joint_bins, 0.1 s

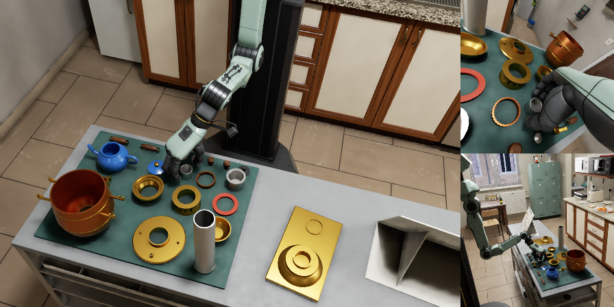R joints -1 -1 114 -21 -82 33, 552 -50 47, 0 0 -100, 82 -57 0, 55, tips 20 19 149, 31 93 150, 8 93 150, -13 48 80. Torso joints 691. Base. Camera 1274 299 1093, -61 -18 -77, -33 94 4

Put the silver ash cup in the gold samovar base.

128 128 128 128 128 128 104 128 129 128 128 127 128 128 127 128 128 128 128 128 128 128 128
